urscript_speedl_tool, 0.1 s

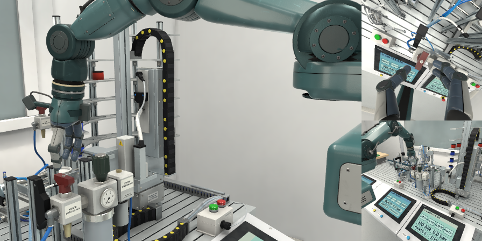R -231 208 690, -14 99 6, 13 -5 99, 40, tips 0 -28 122, 10 27 123, -10 27 123. Camera 1333, 0 19 98, 100 0 0

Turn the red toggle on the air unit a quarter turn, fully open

speedl(in_tool([-0.019, 0.000, 0.090, 0.00, 0.00, 0.00]), a=5)
rq_move(154)
set_thumb([0.000, 0.000, 0.000])
set_index([0.000, 0.000, 0.000])
set_middle([0.000, 0.000, 0.000])
